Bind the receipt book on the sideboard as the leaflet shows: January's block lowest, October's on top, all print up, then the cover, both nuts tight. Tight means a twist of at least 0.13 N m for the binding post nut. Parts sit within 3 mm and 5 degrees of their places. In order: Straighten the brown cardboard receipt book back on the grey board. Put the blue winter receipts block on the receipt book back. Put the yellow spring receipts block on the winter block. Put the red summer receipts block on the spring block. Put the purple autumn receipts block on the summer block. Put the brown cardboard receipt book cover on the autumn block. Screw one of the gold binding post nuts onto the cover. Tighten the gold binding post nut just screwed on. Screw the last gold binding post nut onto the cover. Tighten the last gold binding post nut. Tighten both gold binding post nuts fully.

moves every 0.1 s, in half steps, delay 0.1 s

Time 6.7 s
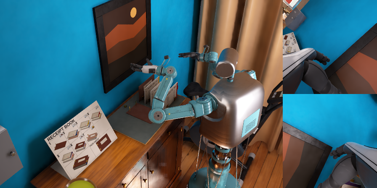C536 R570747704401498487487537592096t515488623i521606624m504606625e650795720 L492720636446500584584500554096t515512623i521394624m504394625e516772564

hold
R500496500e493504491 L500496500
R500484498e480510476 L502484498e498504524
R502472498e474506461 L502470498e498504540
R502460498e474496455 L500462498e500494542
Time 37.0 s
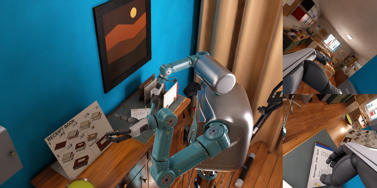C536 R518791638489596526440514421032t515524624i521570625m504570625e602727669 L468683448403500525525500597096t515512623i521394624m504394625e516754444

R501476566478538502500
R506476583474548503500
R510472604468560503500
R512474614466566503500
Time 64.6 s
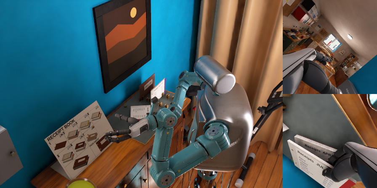C536 R504818619409498541494600492001t516537624i521553625m503553625e573766657 L468683448403500525525500597096t515512623i521394624m504394625e516754443

hold
hold
hold
R500500500497500494500t500515494i499491496m501496498
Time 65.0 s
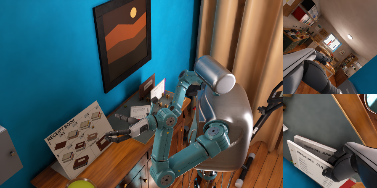C536 R504818619409499540496600492001t515537624i521553625m503553625e573766657 L468683448403500525525500597096t515512623i521394624m504394625e516754443

R500500498493500487500t500501500i500499500m500499500
R499500494490498481500t500499500i500501500m500501500
R497502490489496475500t500499500i500502500m500501500
R498500482487496471500t500499499i500502499m500502499
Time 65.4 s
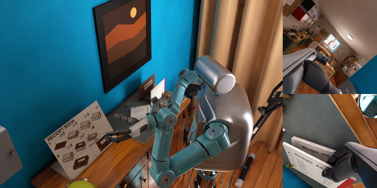C536 R503819618409514539509598485006t515535625i521555625m503556626e572762658 L468683448403500525525500597096t515512623i521394624m504394625e516754444

R499500474487498471500t500498500i500503500m500502499
R499500468489498475500t500492500i500509500m500509500
R500502464492498481500t500488500i500513500m500511499
R504500458495498487500t500491500i500511500m501513499
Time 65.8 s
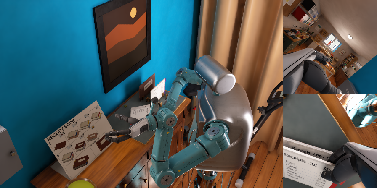C536 R503820611413534535527594478020t515529624i521563625m503564625e567761657 L468683448403500525525500597096t515512623i521394624m504394625e516754443

R513500449497498494500m501512499
R524502426498500496500m501512500
R529502411499500494500m501509500
R525494416495500489500m500499500
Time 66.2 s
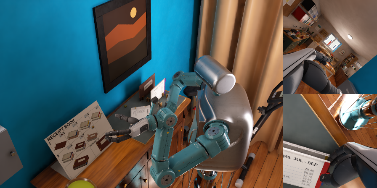C536 R508820596414539534532592476034t515524624i521570625m504576624e560767649 L468683448403500525525500597096t515512623i521394624m504394625e516754443

R518490438492500483500m500494501e461508464
R514486461486506480500
R510482481482514480500
R508478497478522482500
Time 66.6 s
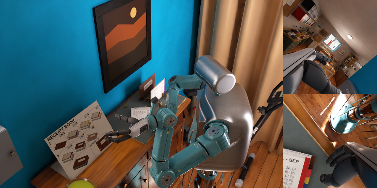C536 R511818587422553533542584466032t515523624i521569625m504571625e554768644 L468683448403500525525500597096t515512623i521394624m504394625e516754443

R507476511473528485500
R507474527471534487500
R508474539469540487500
R509472549467546487500
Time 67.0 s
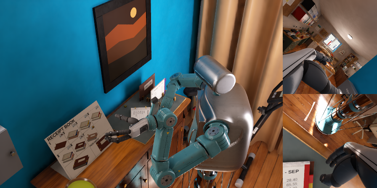C536 R514813592437568538539570440031t515523624i521569625m504570625e559764651 L468683448403500525525500597096t515512623i521394624m504394625e516754443

R508470557465550488500
R509468567465554490500
R511466573465556492500
R512466580462560494500
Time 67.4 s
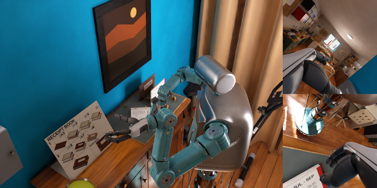C536 R517806605458582539514548414031t515523624i521569625m504570625e574755662 L468683448403500525525500597096t515512623i521394624m504394625e516754443

R514464584462562494500
R515464590462564496500
R515466594462566496500
R516466596464566498500
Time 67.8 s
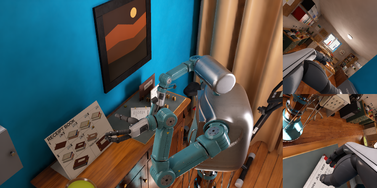C536 R521799624478593529472522407031t515523624i521569625m504570625e596739669 L468683448403500525525500597096t515512623i521394624m504394625e516754443

R518466598464566498500
R518466600464568498500
R518468600464568498500e568442485
R520470601464568498500
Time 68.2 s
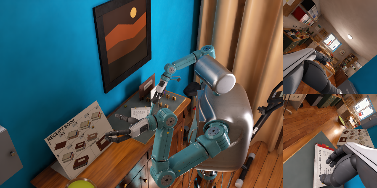C536 R525792644489599511430500429031t515523624i521569625m504570625e612722668 L468683448403500525525500597096t515512623i521394624m504394625e516754443

R520472601464568498500
R520476599466566499500
R518478594468566499500
R519480592470564499500
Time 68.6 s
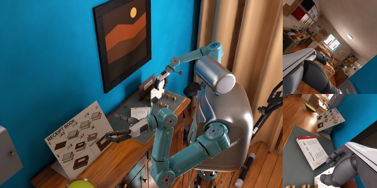C536 R529787664490599491405488472031t515523624i521569625m504570625e621717664 L468683448403500525525500597096t515512623i521394624m504394625e516754444

R519484590470562499500
R517488586472558499500
R516492580474554497500
R515498574476550498500
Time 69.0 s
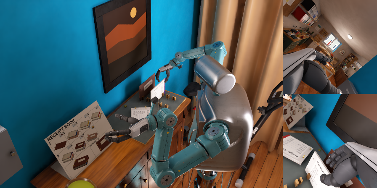C536 R533784682484595475402488518031t515523624i521569625m504570625e624716663 L468683448403500525525500597096t515512623i521394624m504394625e516754443

R513502566478548498500e502504500
R510506557482542498500
R509510549484536498500
R506516539486528499500e496510504
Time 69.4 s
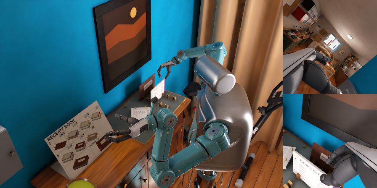C536 R535785694476591467413494548031t515523624i521569625m504570625e624717663 L468683448403500525525500597096t515512623i521394624m504394625e516754444

R501516528490522499500e498514504
R497518512496512500500
R496518498
hold
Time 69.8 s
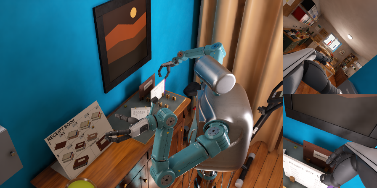C536 R534788697473590466418497557031t515523624i521569625m504570625e623719664 L468683448403500525525500597096t515512623i521394624m504394625e516754443

R498504498
hold
hold
R495518493t500502500i500498500m500497500
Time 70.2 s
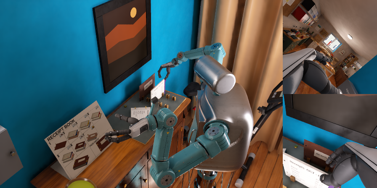C536 R534789697473590466418497557031t515523624i521569625m504570625e623719664 L468683448403500525525500597096t515512623i521394624m504394625e516754443

R489536485t500505500i500496500m500495500
R484548480m500495500
R484550480t500505500i500496500m500495500
R487542485t500504500i500496500m500495500
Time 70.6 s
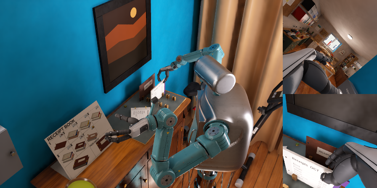C536 R531798694473590466418497557022t515528624i521565625m504565625e620722666 L468683448403500525525500597096t515512623i521394624m504394625e516754443

R491532489t500504500i500496500m500495500
R495518493t500504500i500496500m500495500
Rt500504500i500496500m500495500
Rt500504500i500496500m500495500
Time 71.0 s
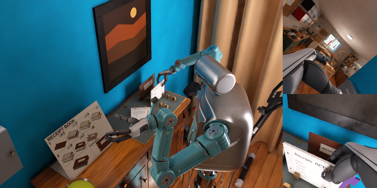C536 R530802692473590466418497557012t516533624i521561625m504559625e618724666 L468683448403500525525500597096t515512623i521394624m504394625e516754443

Rt500504500i500496500m500495500
Rt500504500i500496500m500495500
Rt500505500i500495500m500494500
Rt499500500i500495500m500500499
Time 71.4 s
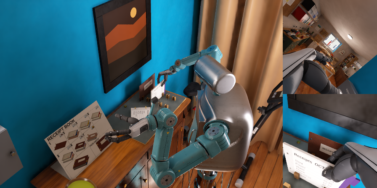C536 R530802692473590466418497557005t516536625i521556625m504555626e618724666 L468683448403500525525500597096t515512623i521394624m504394625e516754443

Ri500495500e502506500
Rt500509498i500497499m500495498e508512499
Rt502520493i499491495m500491497
Rt503530487i498485492m500489495e508514499
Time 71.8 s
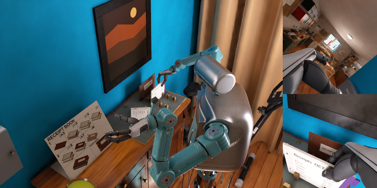C536 R530802692473590466418497557003t515536625i521554626m504554626e619726666 L468683448403500525525500597096t515512623i521394624m504394625e516754443

Rt504530486i498483491m501488494
hold
hold
hold
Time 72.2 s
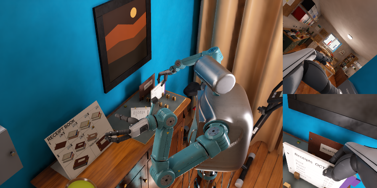C536 R530802692473590466418497557001t515538624i517554624m505554626e620727666 L468683448403500525525500597096t515512623i521394624m504394625e516754444

R500498500
hold
R498490498502502498500
R497480494504502496500e506486497
R491464485509500493500
R485448474515500489500
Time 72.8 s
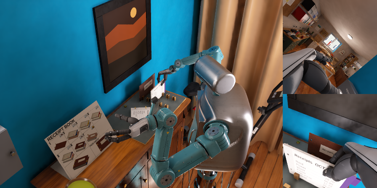C536 R529798691475592469418497557001t514538624i517554624m506554626e621724666 L468683448403500525525500597096t515512623i521394624m504394625e516754444

R474438461520500486500t504528487m499487493
R465432448522498484500e490456495
R460434442528494485500e486484501
R460438442534490483500i503482492m502489495
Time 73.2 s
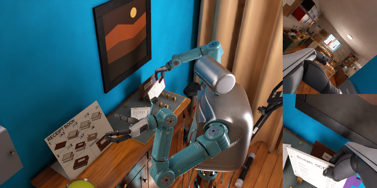C536 R523786681487598485416497555001t514538624i517554624m502553625e618715665 L467683448403500525525500597096t515512623i521394624m504394625e516754443

R462448438536482482500
R464458436540474480500m503492496
R465470434542466478500
R465478434544462478500
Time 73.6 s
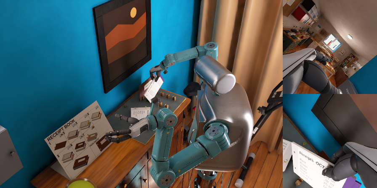C536 R516777669501599514407496538000t517538624i519554625m504552625e610722668 L468683448403500525525500597096t515512623i521394624m504394625e516754443

R467486432547458477500t500528487i501482492m501490495
R469492432549454477500
R469500430549450477500
R471506431551448477500i503480491
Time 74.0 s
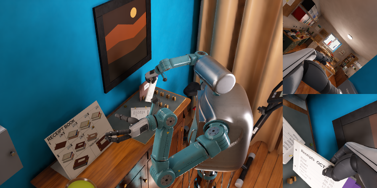C536 R509774656506587548400504505000t516538624i516554625m504551625e592740669 L468683448403500525525500597096t515512623i521394624m504394625e516754443

R473512431551448475500
R473516433551446475500
R474522435551444475500t499528487i499484493m501489494
R476526437553442475500
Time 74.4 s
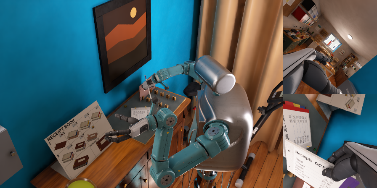C536 R503777643494563577408526471001t516537625i521553625m503553626e576752664 L468683448403500525525500597096t515512623i521394624m504394625e516754443

R480528442553442475500e454520477
R482528444551444475500i500483492
R485528448551444477500
R487530452551444477500i502482491
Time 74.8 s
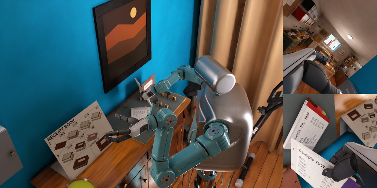C536 R498782631467534588432556453000t515538624i516554625m502551625e568757659 L468683448403500525525500597096t515512623i521394624m504394625e516754443

R492532461549446477500i503480491m502491494
R495530465549450477500
R497528472548452479500t498528487i500483492
R498526476546452481500i499485493m503490494
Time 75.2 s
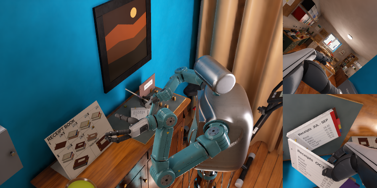C536 R495787623439511578461582458001t516537625i522553625m502552625e565759657 L468683448403500525525500597096t515512623i521394624m504394625e516754443

R502526480542454482500i498487494
R506524484540458484500i497489495m502488494
R507522489536464486500
R507518493531468487500t499529487i498487494m500487493
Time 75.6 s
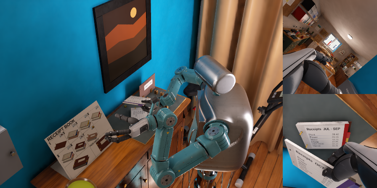C536 R495792619418500557482595475001t515537625i522553625m504553625e567758658 L468683448403500525525500597096t515512623i521394624m504394625e516754443

R507516495525474491500
R507514495521478492500
R506514497513486495500
R502512500i500485493
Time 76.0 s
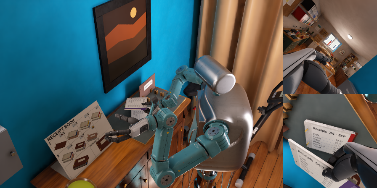C536 R496795617410497543491599488001t515537625i520553625m506552625e569758659 L468683448403500525525500597096t515512623i521394624m504394625e516754443

R500508500
Ri499486494
Ri496490496
hold
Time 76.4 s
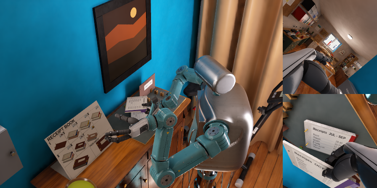C536 R496796617410497543491599488001t515536625i523552625m506553625e569758659 L468683448403500525525500597096t515512623i521394624m504394625e516754443

R502500500t500530487i497488495
R510518501502498502500i499486494
R522542504501498506500
R528556503499496508500
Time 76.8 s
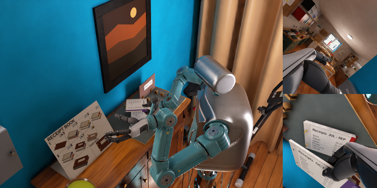C536 R498801618410496542490599488001t515537625i521553625m506552625e571760659 L468683448403500525525500597096t515512623i521394624m504394625e516754443

R526556503499496508500
R522550502499496506500
R516542502500498504500
R510532501
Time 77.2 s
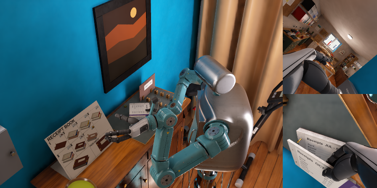C536 R503811618409492540486598487001t515537625i522553625m506552625e575764659 L468683448403500525525500597096t515512623i521394624m504394625e516754443

R506522499500498502500t501529487
R504512498
hold
hold
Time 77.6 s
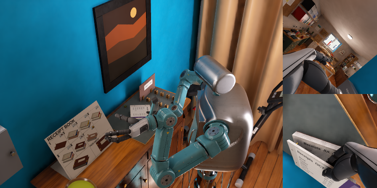C536 R504814618409491540485598487001t515537625i522553625m506552625e576765658 L468683448403500525525500597096t515512623i521394624m504394625e516754443

R500500502504504498500
R500500502507506495500
R500500500507504495500
R500500500504502496500
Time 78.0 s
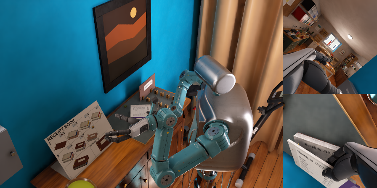C536 R504815618409493542488599491001t515537625i522553625m506552625e574766657 L468683448403500525525500597096t515512623i521394624m504394625e516754443

Rt502530487
R500500500502502500500
hold
hold
